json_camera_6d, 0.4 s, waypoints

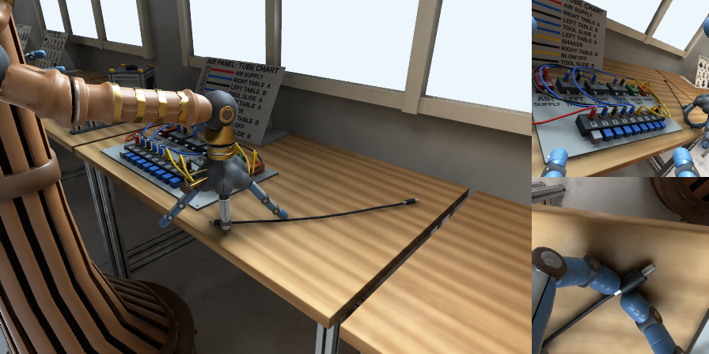R -97 113 911, 1 90 44, -13 -43 89, 9, tips 0 -14 163, 146 0 158, 0 14 163, -141 0 162. L -663 -279 1167, 98 -10 16, 4 -71 -70, 195, tips 0 110 179, 110 0 179, 0 -109 179, -109 0 179. Camera 505, 0 -90 -44
{"right": {"position": [-0.097, 0.113, 0.911], "rotation": [-0.992, 0.066, -0.110, -0.128, -0.434, 0.892], "gripper": 0.009, "thumb": [0.000, -0.014, 0.163], "index": [0.146, 0.000, 0.158], "middle": [0.000, 0.014, 0.163], "ring": [-0.141, 0.000, 0.162]}, "left": {"position": [-0.663, -0.279, 1.167], "rotation": [-0.189, -0.698, 0.690, 0.044, -0.708, -0.705], "gripper": 0.195, "thumb": [0.000, 0.110, 0.179], "index": [0.110, 0.000, 0.179], "middle": [0.000, -0.109, 0.179], "ring": [-0.109, 0.000, 0.179]}}

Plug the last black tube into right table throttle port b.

{"right": {"position": [-0.097, 0.114, 0.912], "rotation": [-0.992, 0.062, -0.113, -0.129, -0.435, 0.891], "gripper": 0.013, "thumb": [0.000, -0.018, 0.163], "index": [0.146, 0.000, 0.158], "middle": [0.000, 0.018, 0.164], "ring": [-0.147, 0.000, 0.157]}, "left": {"position": [-0.663, -0.279, 1.167], "rotation": [-0.189, -0.697, 0.691, 0.044, -0.709, -0.703], "gripper": 0.195, "thumb": [0.000, 0.110, 0.179], "index": [0.110, 0.000, 0.179], "middle": [0.000, -0.110, 0.179], "ring": [-0.110, 0.000, 0.179]}}
